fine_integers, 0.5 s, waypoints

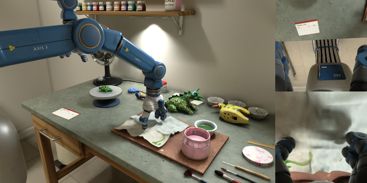R 625 -297 50, 1 0 -100, 100 -6 1, 79, tips 0 -53 116, 15 47 117, -15 48 117. L 514 51 298, 0 0 -100, 0 -100 0, 115, tips 0 72 116, 15 -71 117, -15 -71 117. Camera -23 -741 491, 72 59 -37, 63 -78 -1
62455,-29699,5046,22788,21565,76,7851,0,-5322,11627,1523,4747,11741,-1493,4831,11736,51382,5059,29816,31415,-6,-7,11460,0,7198,11557,1522,-7067,11728,-1519,-7067,11728

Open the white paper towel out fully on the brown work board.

62459,-29780,5998,22791,21567,70,6510,0,-4638,11642,1524,4242,11744,-1493,4201,11739,51420,5033,29781,31416,-6,-4,11460,0,7198,11557,1522,-7067,11728,-1518,-7067,11728
